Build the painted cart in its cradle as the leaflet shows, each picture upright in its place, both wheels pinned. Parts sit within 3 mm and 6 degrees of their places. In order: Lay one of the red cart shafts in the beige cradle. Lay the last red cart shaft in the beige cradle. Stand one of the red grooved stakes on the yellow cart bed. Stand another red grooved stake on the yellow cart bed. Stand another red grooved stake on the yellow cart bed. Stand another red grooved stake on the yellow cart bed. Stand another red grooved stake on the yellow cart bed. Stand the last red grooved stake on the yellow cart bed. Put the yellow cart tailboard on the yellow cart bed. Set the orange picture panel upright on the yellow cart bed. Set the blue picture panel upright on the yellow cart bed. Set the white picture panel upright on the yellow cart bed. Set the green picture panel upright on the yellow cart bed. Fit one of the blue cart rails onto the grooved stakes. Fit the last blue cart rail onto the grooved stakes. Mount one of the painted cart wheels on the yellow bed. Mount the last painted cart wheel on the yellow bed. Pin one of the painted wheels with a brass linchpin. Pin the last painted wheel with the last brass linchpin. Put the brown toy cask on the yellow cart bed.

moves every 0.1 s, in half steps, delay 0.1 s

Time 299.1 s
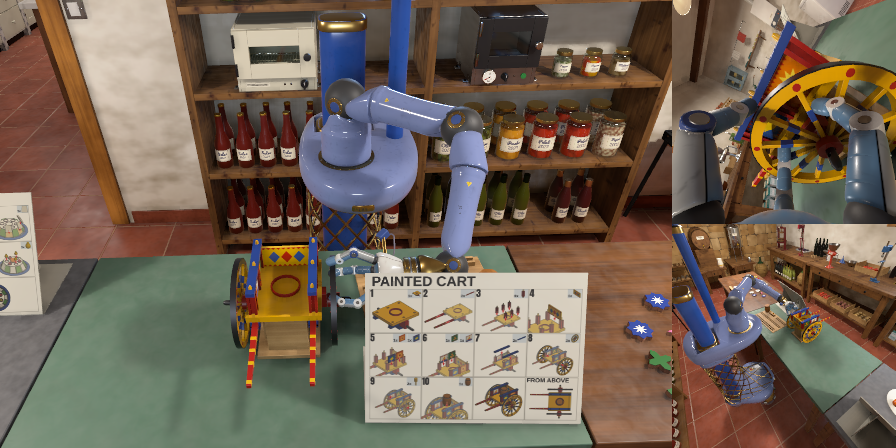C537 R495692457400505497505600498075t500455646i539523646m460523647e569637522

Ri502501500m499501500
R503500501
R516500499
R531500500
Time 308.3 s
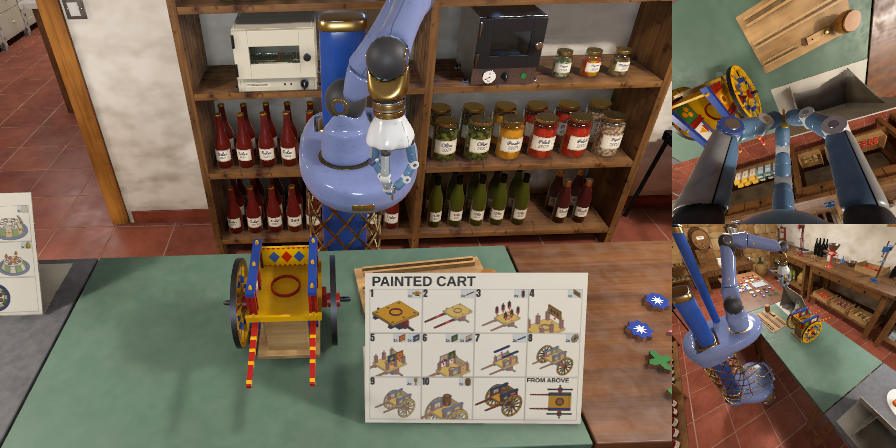C537 R514633471505599490548489413007t500489644i511504645m489504645e532564556

R381450537496570498500e396460553
R401470534497556499500e423476543
R417482529497546502500e455488533
R419478525497534502500e467492526
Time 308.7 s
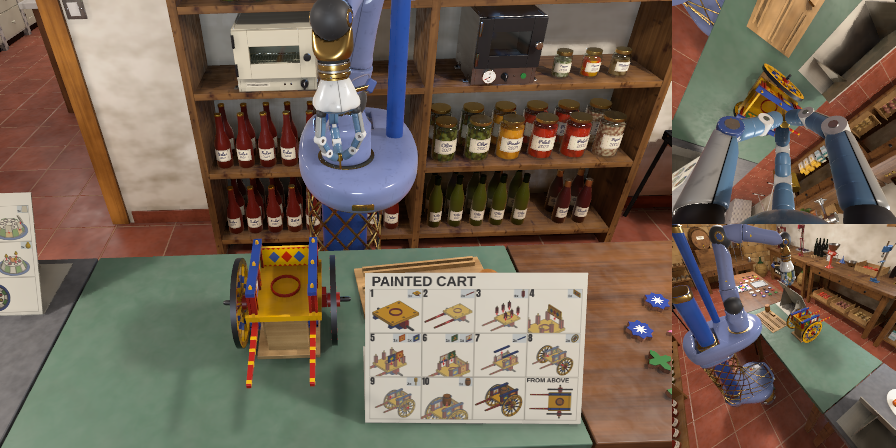C537 R492625479501599485507485401007t500489644i511504645m489504645e516558567

R404456513496512500500e445492513
R387438493493482500500e412494496
R376440472493454500500e391502474
R370460459493440500500e386512451
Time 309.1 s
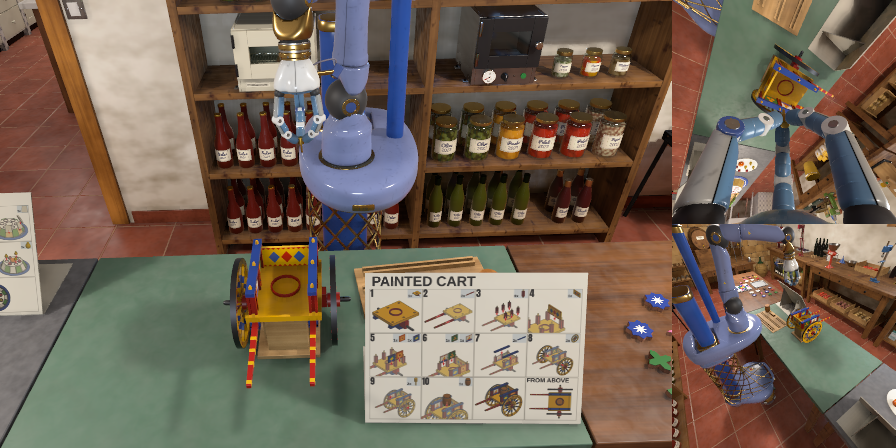C537 R469614479504598481515480403007t500489644i511504645m488504645e499557566

R364494456492436498500e392524433
R361528460491438496500e402534427
R369558464491440496500e412544423
R383582467491440496500e417552424
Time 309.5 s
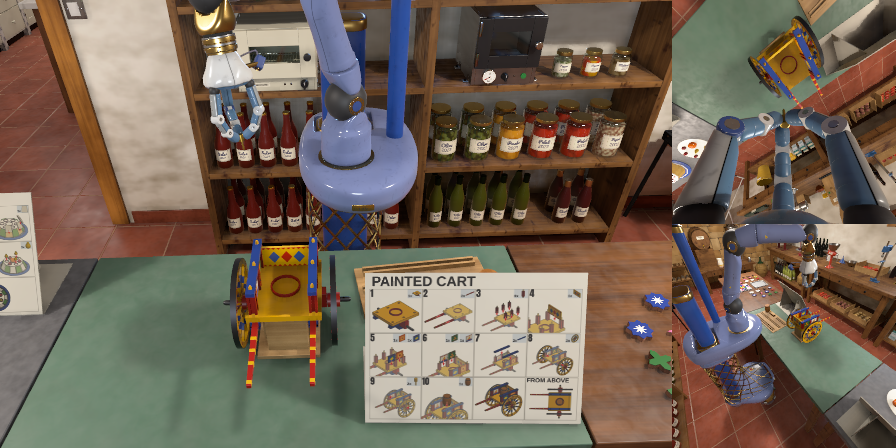C537 R444616472514597480551475417007t500489644i511504645m488504645e477564551

R400598473491442496500i494497497e424560427
R418606478492442495500e432566429
R436608481493442497500e440572431
R455604481495442496500e452574435
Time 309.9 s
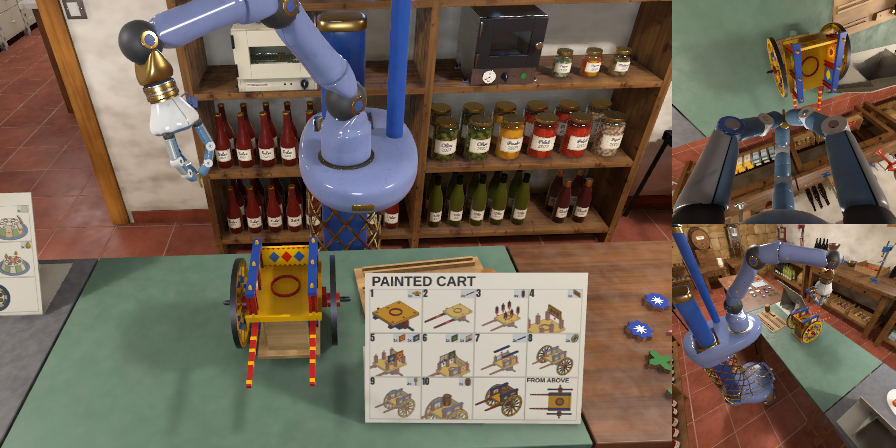C537 R424637468527595484579469447007t500489644i511504645m488504645e461579536

R486580474495442496500e468572438
R516538462495448496500e485560443
R533504458498458497500e499548453
R534490464499468498500m507498497
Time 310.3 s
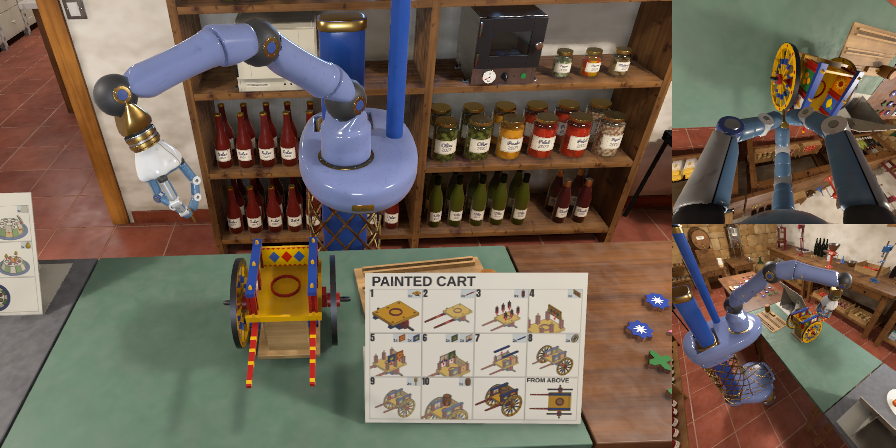C537 R423650462535594494592465482007t500489644i511504645m489504645e456592524

R527488471499476498500
R522488479499482498500
R517490485500488500500
R511494491500492500500m507497496
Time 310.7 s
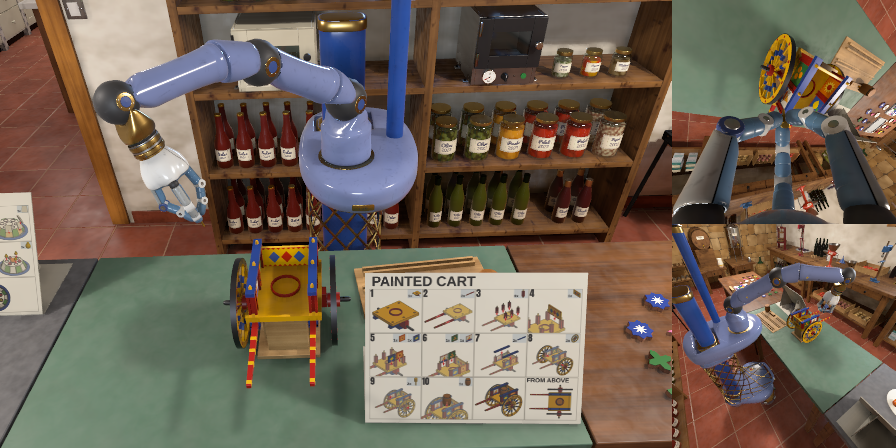C537 R428648457536593499593464498007t500489644i511504645m489505645e456597519

R507496496499494498500
R503498498t500504498
hold
hold
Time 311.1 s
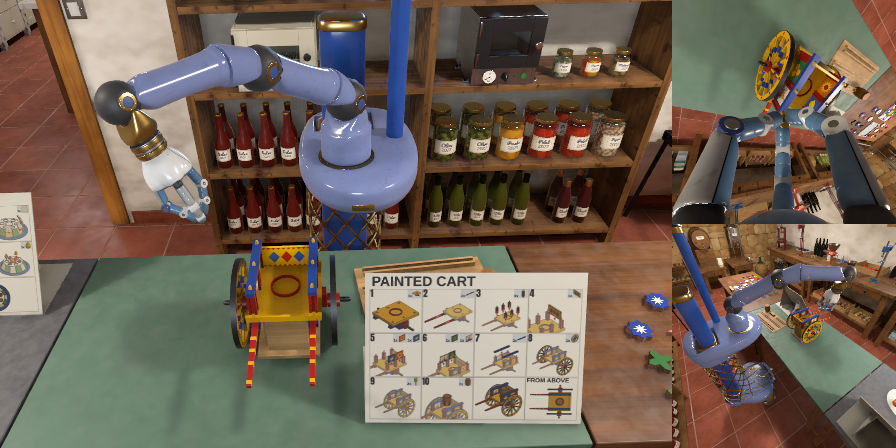C537 R430647456536593500593464501007t500489644i511504645m489504645e456599518

R500500500
hold
R500518500
R501546502
R500572500i493498497
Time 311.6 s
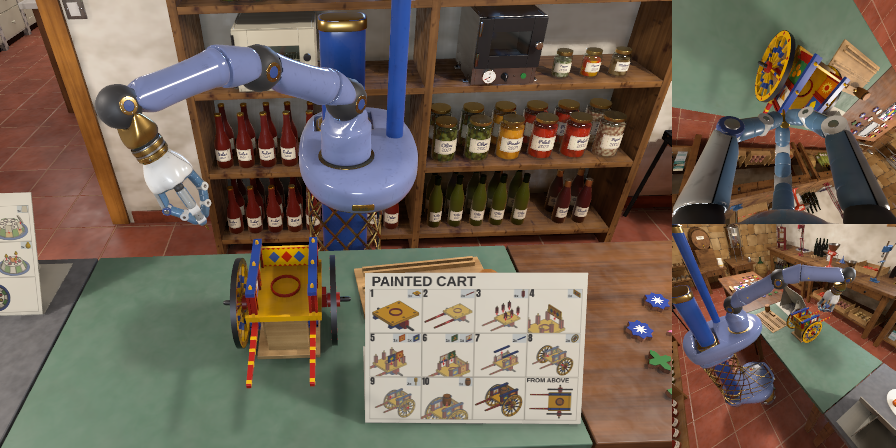C537 R430652456536593500593464501007t500489644i511504645m489504645e457598519

R499590498
R498604497
R497610499
R501610502
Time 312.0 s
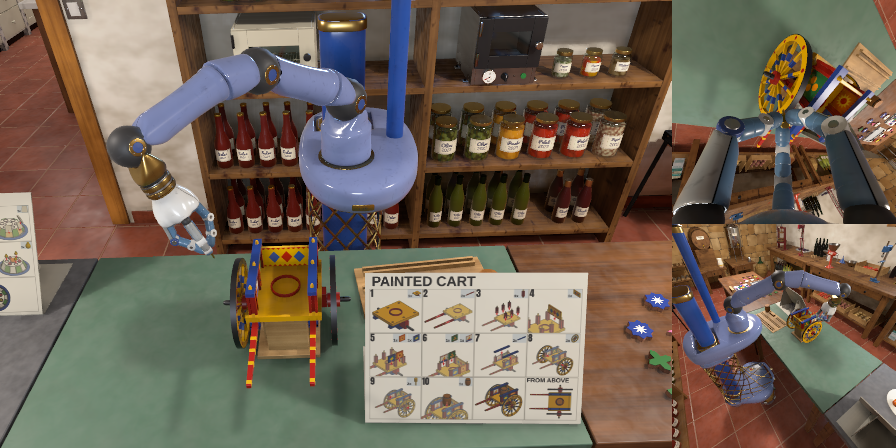C537 R429673455537593501593463501007t500490644i511504645m489505645e455601518

R506608506
R512592504
R517572504
R514546500
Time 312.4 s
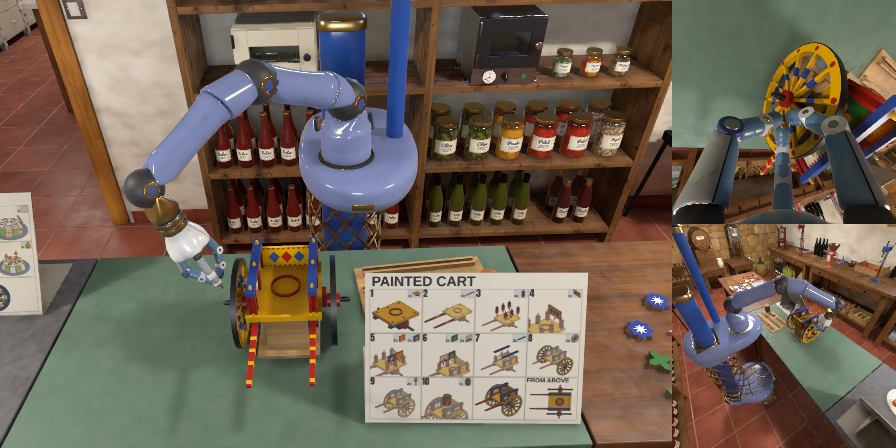C537 R432693456537593500593463501007t500490644i511504645m489505645e454606516

R507518500
hold
hold
Rm506497497
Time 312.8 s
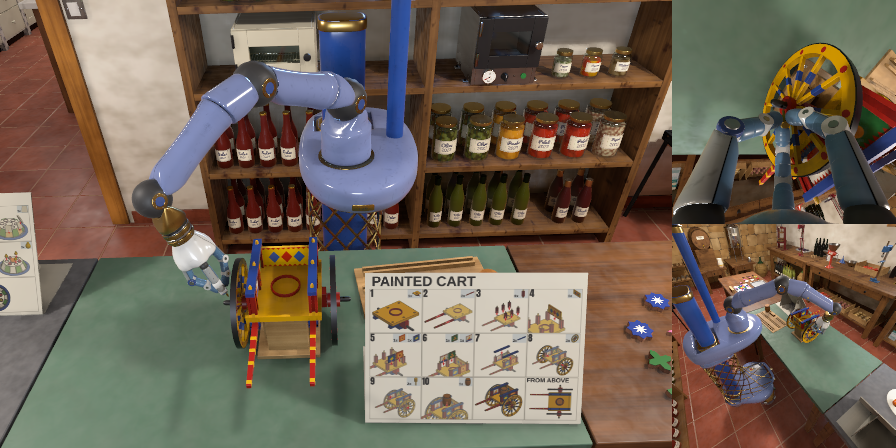C537 R433696456536593500593464501007t500490644i511504645m489505645e454606515

hold
R500500500501500502500
R502502499500500504500i494498497
R505504497500500507500i495498498m505498498
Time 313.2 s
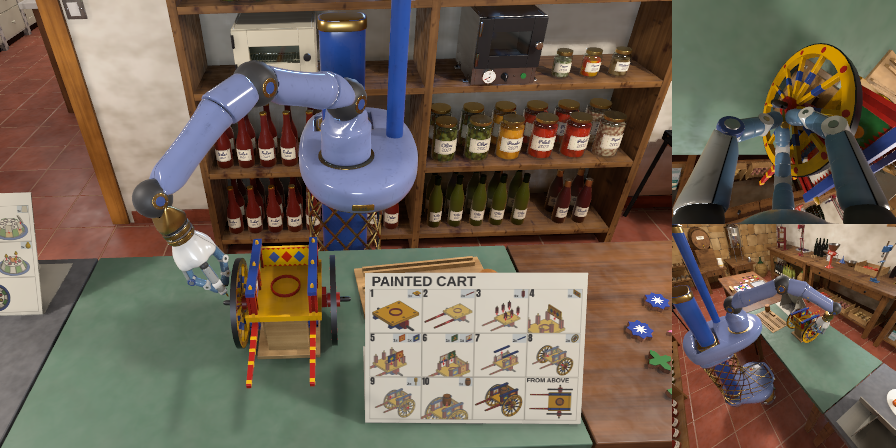C537 R433696456535594501594465501007t500490644i511504645m488504645e455605515

R505506497500500507500t500503498
R506508499500500507500
R504508500i495498498
R504508500500500504500m505498498
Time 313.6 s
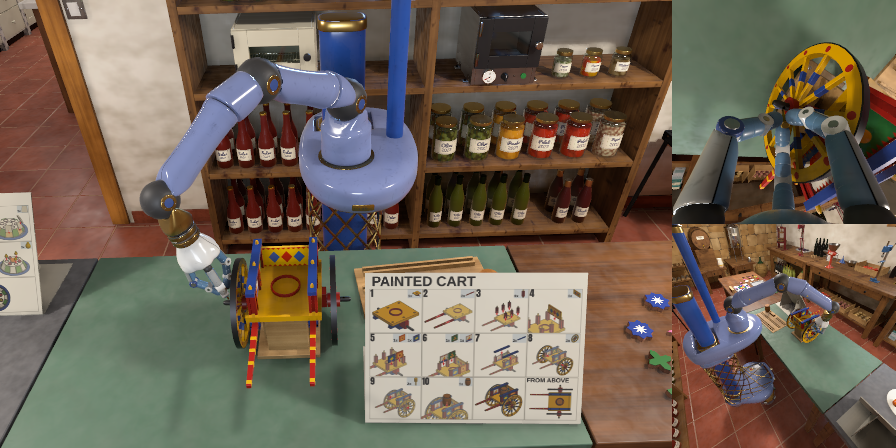C537 R434698455531595500595469501008t500490644i511505645m488505645e457604515

R502510499
R502510499t500502499
R503510501500500496500e501508494
R506510501500500493500
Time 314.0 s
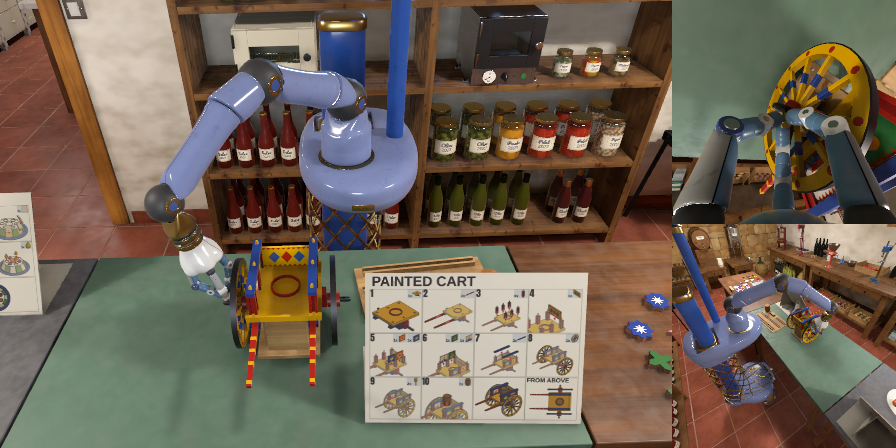C537 R434700455531595501595469501008t500489644i511505645m488505646e457605514

R506510501501500490500
R506510501499500491500
hold
hold
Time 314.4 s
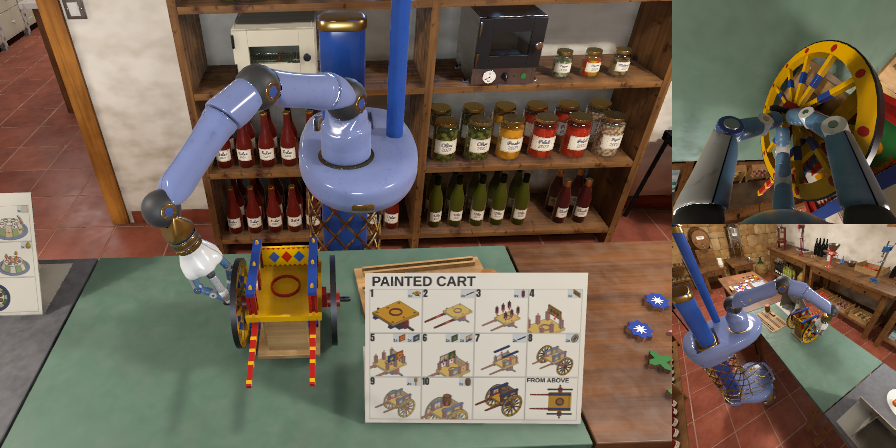C537 R435702455536593500593464501008t500490644i512505645m488505646e455607514

hold
R500500500502500499500t500501500i498499499m502499499
Rt500499500i501500500m499500500
Rm499501500
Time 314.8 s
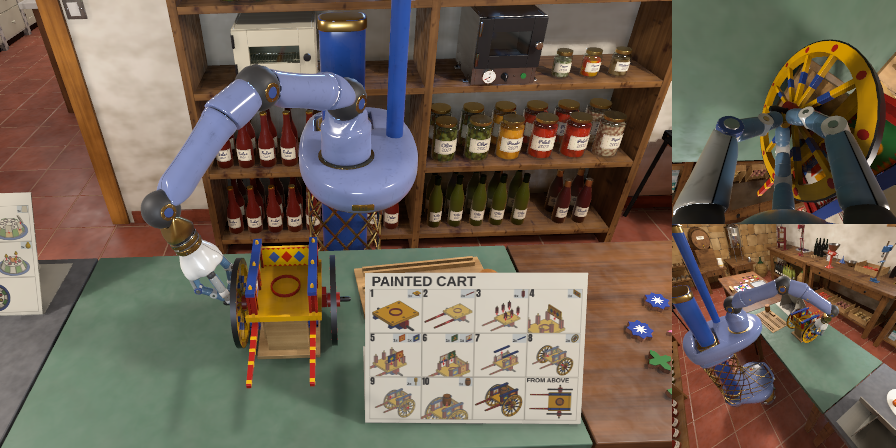C537 R435702455536593501593464501009t500489644i512505646m488505646e455608513

Rt500498500i501501500m499501500
Rt500497500i502501500m498501500
Rt500497500i502502500m498501500
Rt500497501i503503500m497503500
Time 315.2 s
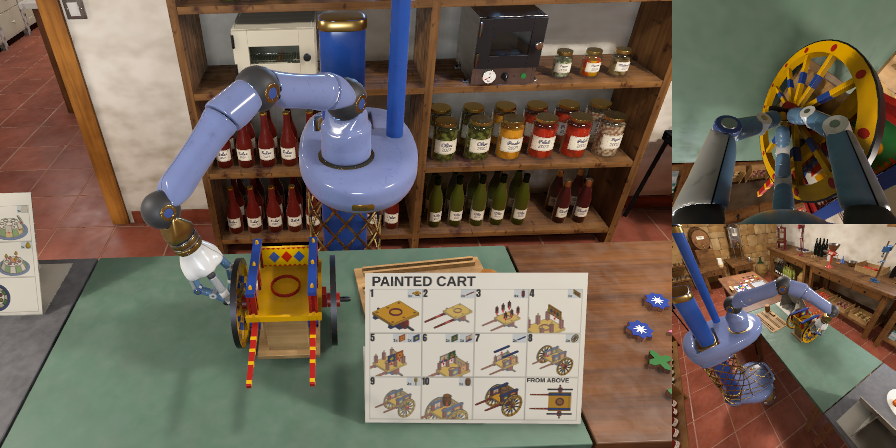C537 R435702455536593501593464501014t500486644i514506646m486506646e455608513

Rt500496502i503503501
Rt500496502i502503501m498503501
Rt500496502i502502501
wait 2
R491506501499500498500t500497500i502502500m498502500
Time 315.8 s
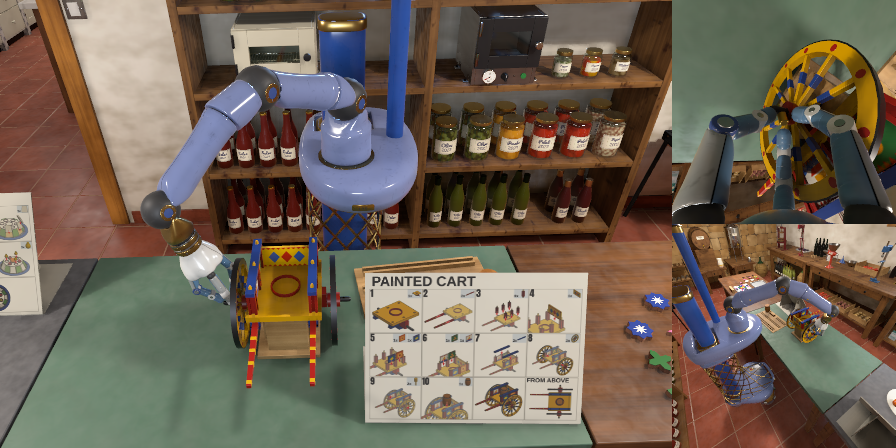C537 R435702455536593501593464501023t500481646i517509647m483509647e455608513

R484510501500498496500
R486508504m498501500
R495504508
R500500507
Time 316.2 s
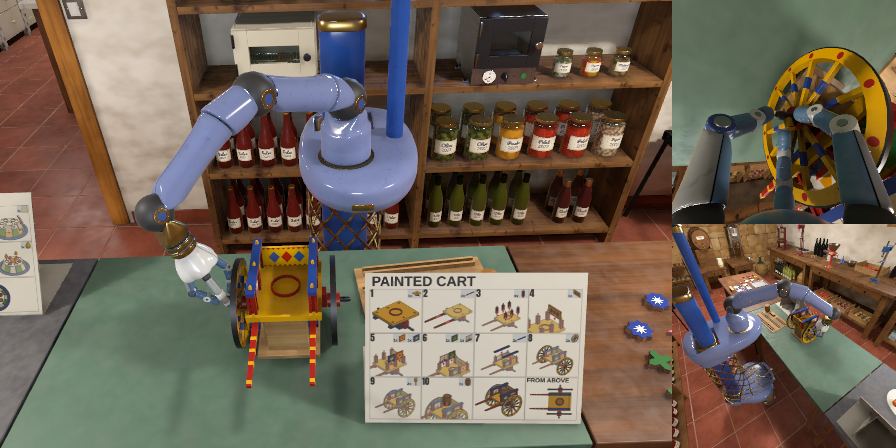C537 R433703456538593501593462502027t500478646i519511647m481511647e453610514

R500500507
hold
hold
R501500497
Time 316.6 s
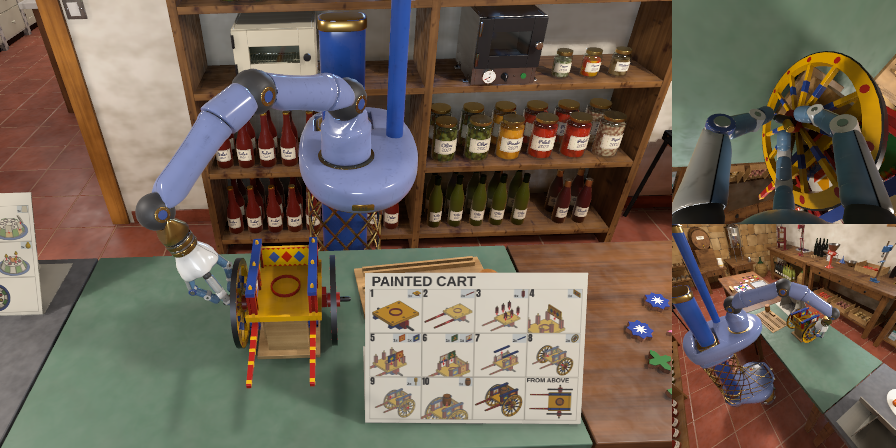C537 R433703457538593501593462502028t500478646i519511647m481511647e453610514

R500500493
R501500490
R502500492
hold
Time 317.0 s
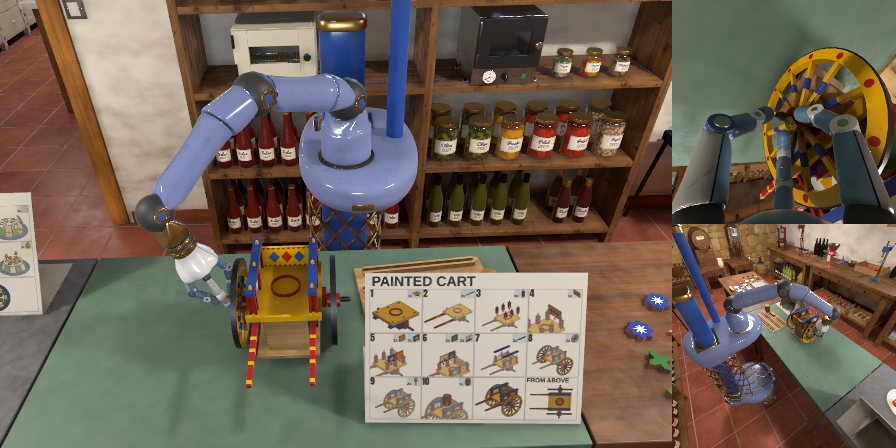C537 R433703456538593501593462502028t500478646i519511647m481511647e453611513

hold
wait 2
R499498498500502500500
R500498496
R500500496
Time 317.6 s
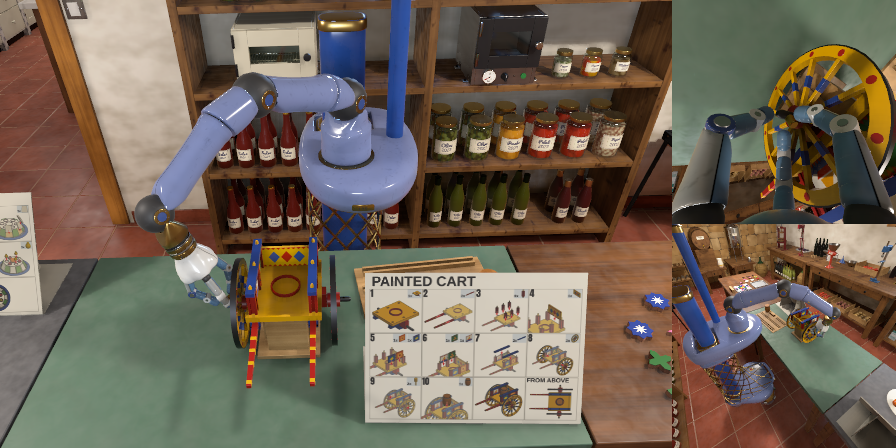C537 R433703455538593501593462501028t500478646i519511647m481511647e453611513

R501500494
R500500496
R500498496
hold
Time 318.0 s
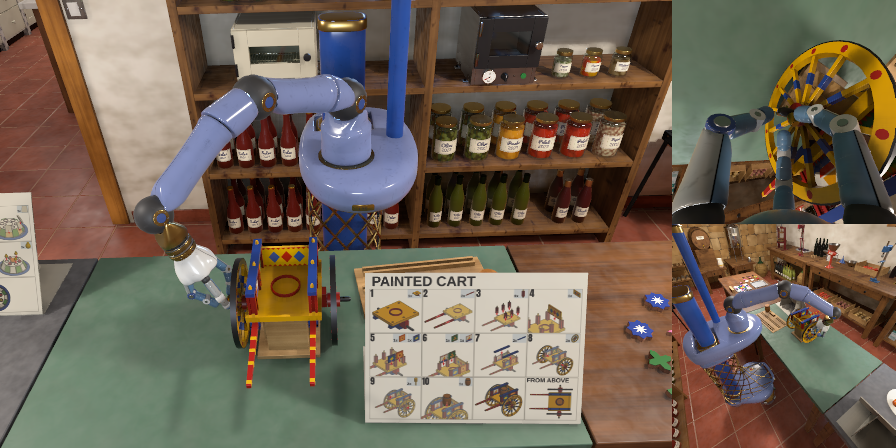C537 R433703454538593501593462501028t500478646i519511647m481511647e453613512

R501500502
R500500507
R500500507
R500500507
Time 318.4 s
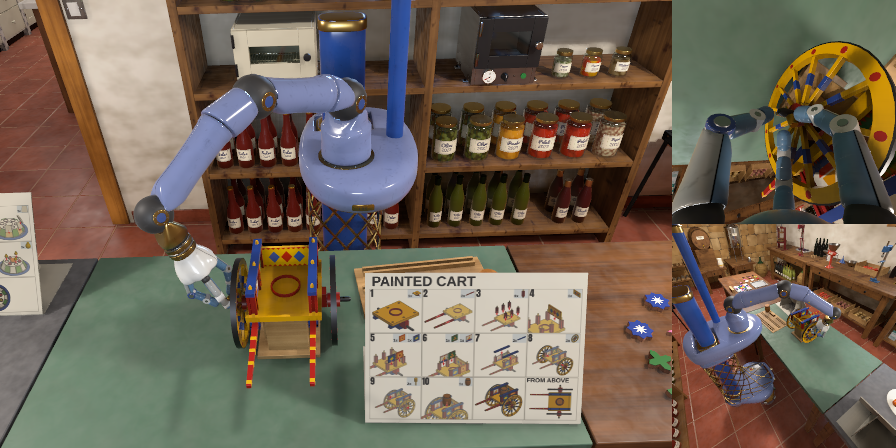C537 R433703455538593501593462501028t500478646i519511647m481511647e453612513

hold
hold
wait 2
R498500501
R498500504
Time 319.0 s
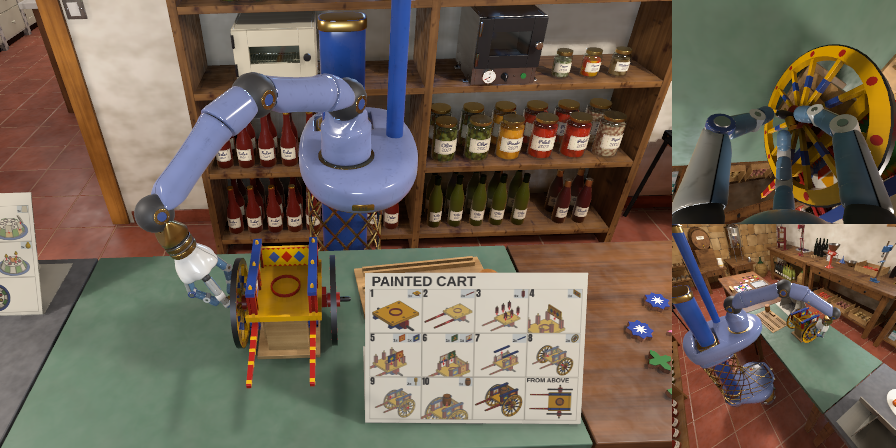C537 R433703455538593501593462501028t500478646i519511647m481511647e453611513

R500500507
R501498506
R500498504
hold
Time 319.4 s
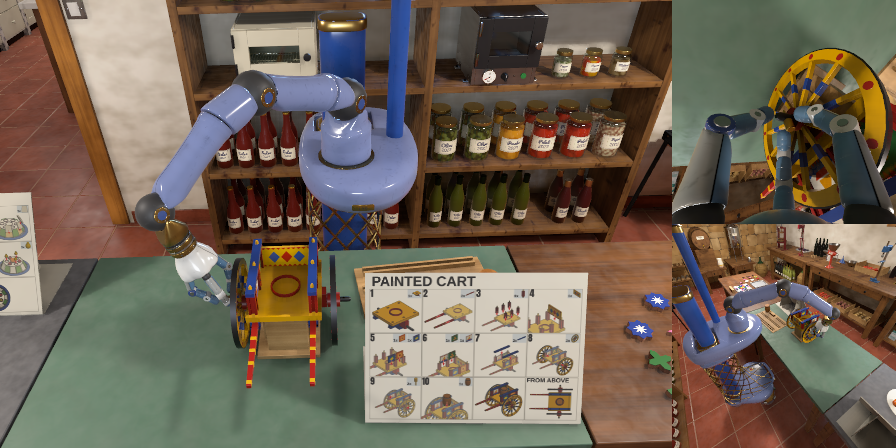C537 R433703456538593501593462501028t500478646i519511647m481511647e453610514

hold
R501500497
R501498494
R500498493
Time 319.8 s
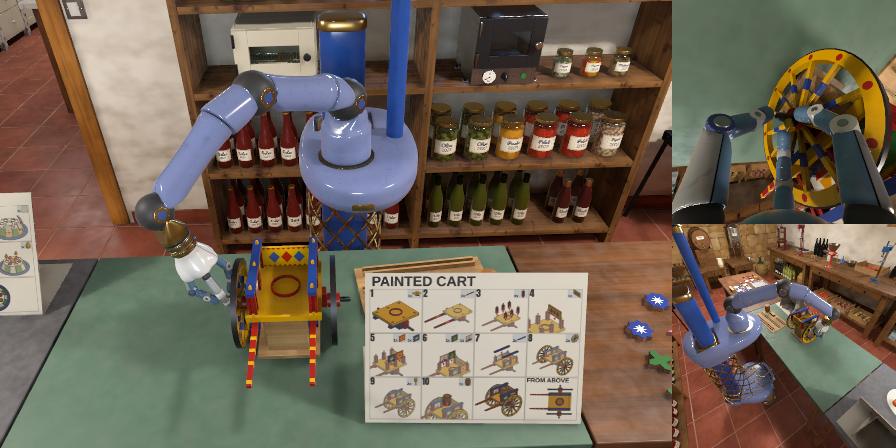C537 R433703456538593501593462501028t500478646i519511647m481511647e453611514

hold
R500500496
hold
hold
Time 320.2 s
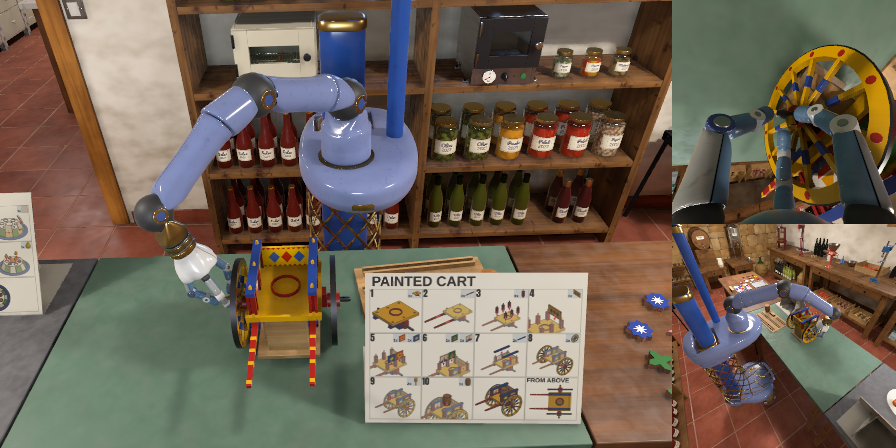C537 R433703455538593501593462501028t500478646i519511647m481511647e453612513

hold
R501498502
hold
R500500504
R500502507
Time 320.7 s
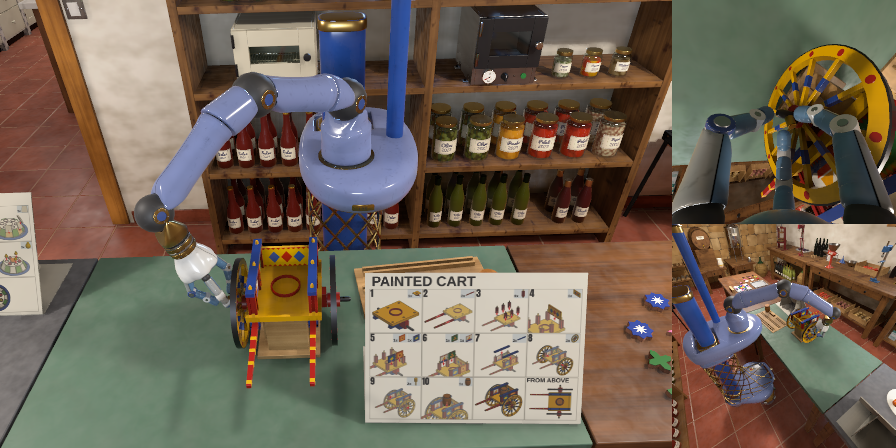C537 R433703455538593501593462501028t500478646i519511647m481511647e453611513

R499500510
hold
R500498504
hold
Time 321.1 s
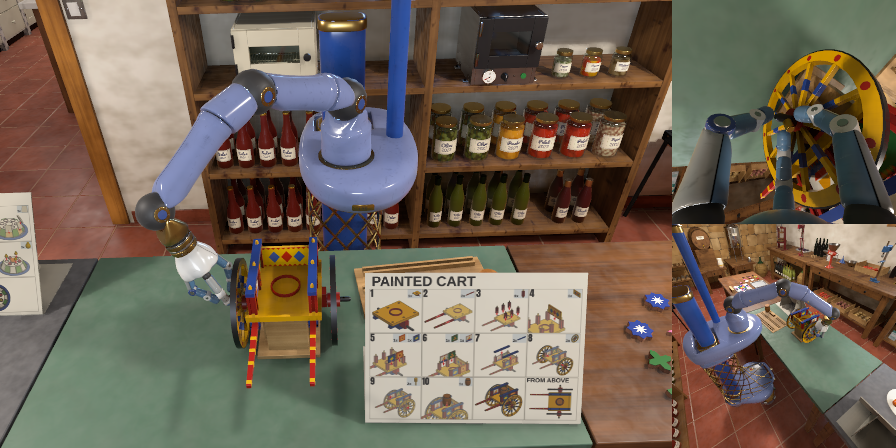C537 R433703457538593501593462501028t500478646i519511647m481511647e453610514

R501500497
R501500494
R502500492
R500500493
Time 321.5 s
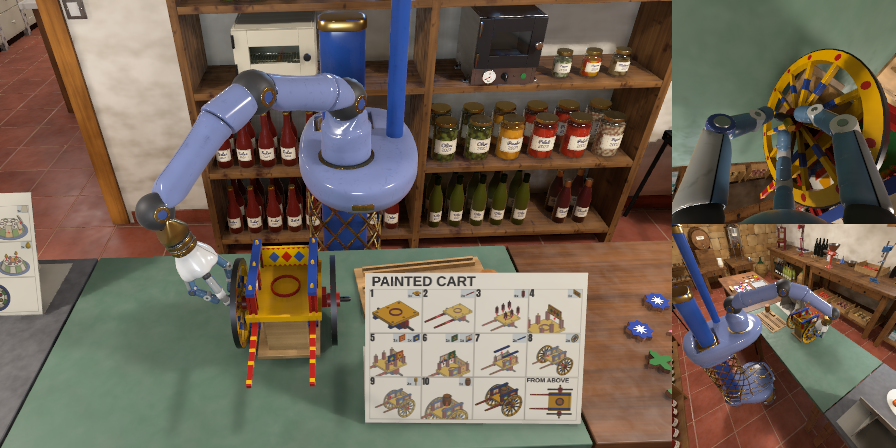C537 R433703456538593501593462501028t500478646i519511647m481511647e453610514

R500502496
hold
hold
hold
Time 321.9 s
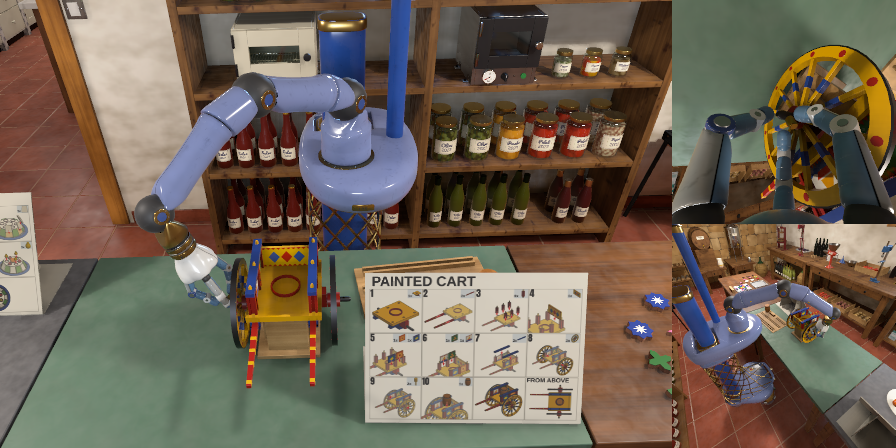C537 R433703455538593501593462501028t500478646i519511647m481511647e453611513

R499474498t500501500i498499499m503499499
R497448499t500506498i492495496m509495496
R496422498t500502500i497498499m503498499
R496408498t500506497i492495496m508495496
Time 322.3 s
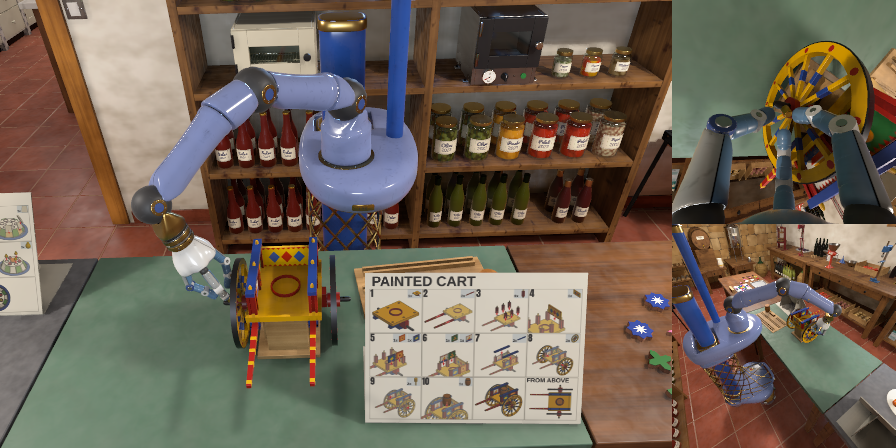C537 R433694455538593500593462501017t500482645i514508644m487508645e454607515

R494402499t500499500i502501501m499501501
R494402501t500498501i503502502m496502502
R494406501i505503503
R493412500
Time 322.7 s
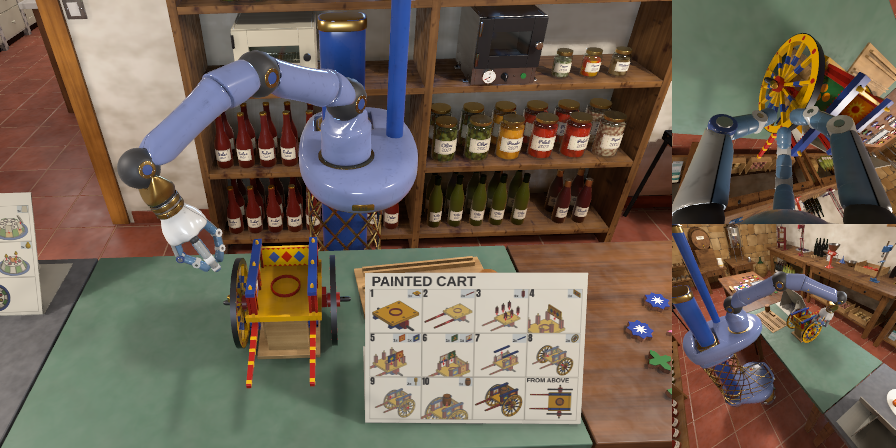C537 R431673455537593500593463501021t500481646i516509646m484509646e456600518

R494430499
R499448498
R500472500
R500490500
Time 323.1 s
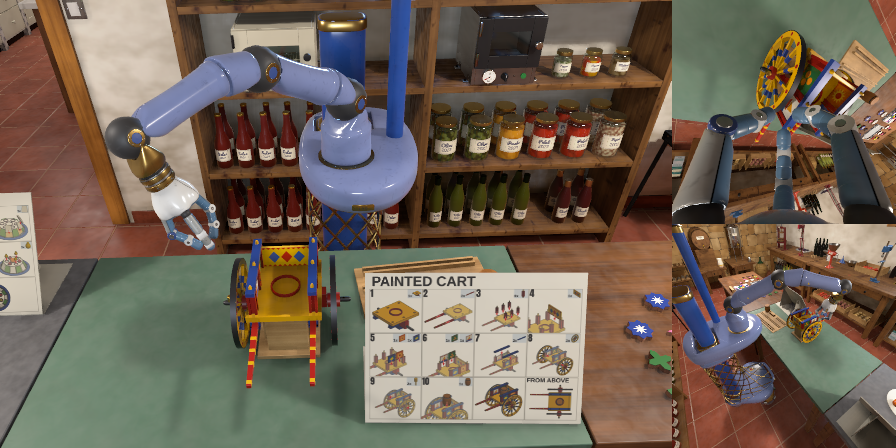C537 R431661455537593500593463501023t500480646i517510646m483509646e456599518

hold
hold
hold
R503500498
R515498493504504502500
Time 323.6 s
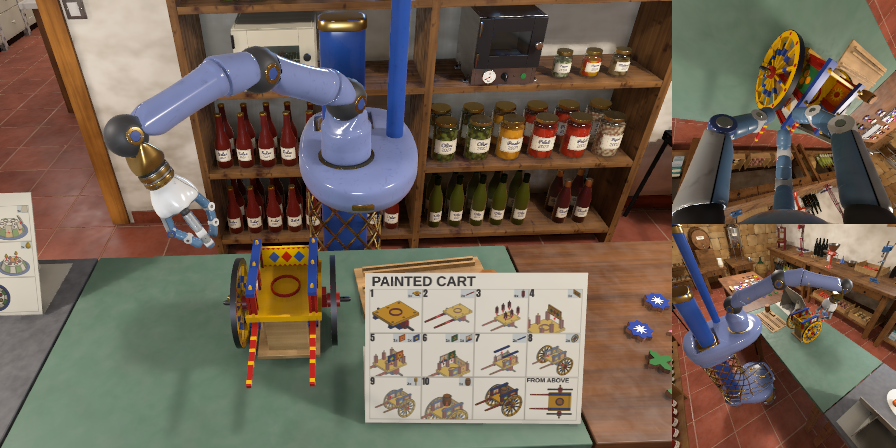C537 R431661455538593501593462501023t500480646i517510646m483509646e456599518

R529494486507510503500
R545490481509514504500
R559486477513518506500
R575484472515524509500
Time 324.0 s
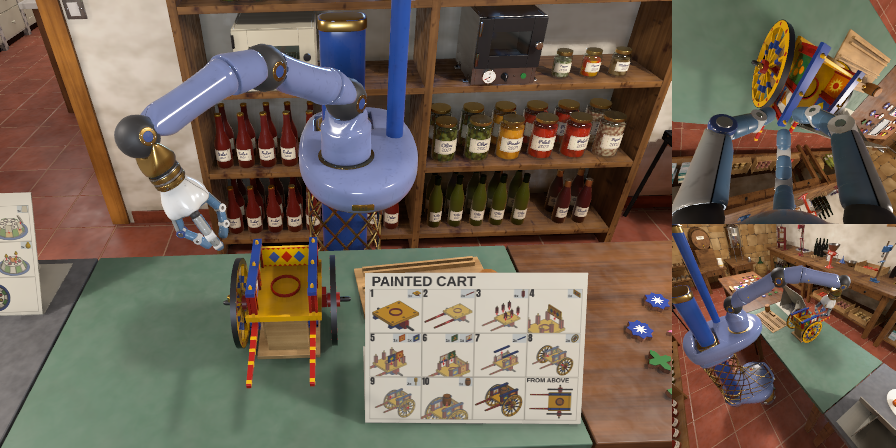C537 R441659450534594504593466487023t500480646i517510646m483509646e462597516

R590482470516530511500
R603480473519534512500
R616476474520538513500
R627474477518542514500e569472497
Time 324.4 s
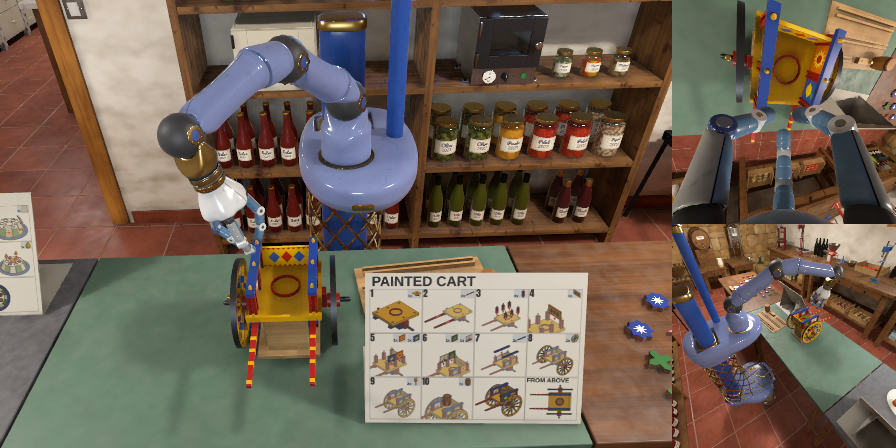C537 R460655444528595509590477462023t500480646i517510646m483509646e475591513

R639474484518544517500e570468503
R643472495517548520500e576466509
R650472502514550519500e580466514
R652472513513554520500e579466521
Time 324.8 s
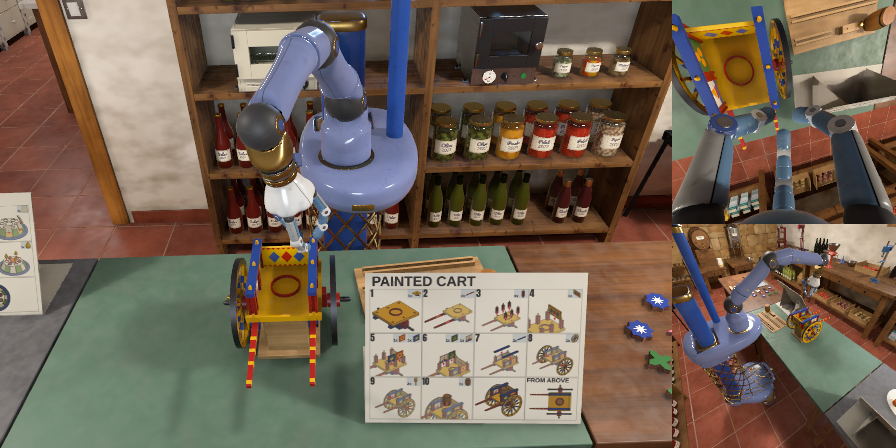C537 R491650441519597513573495432023t500480646i517510646m483509646e491584514

R651472523510556520500e578466527
R651472533507556519500e573466534
R647472542504554518500e568468540
R639474552502554518500e561470544
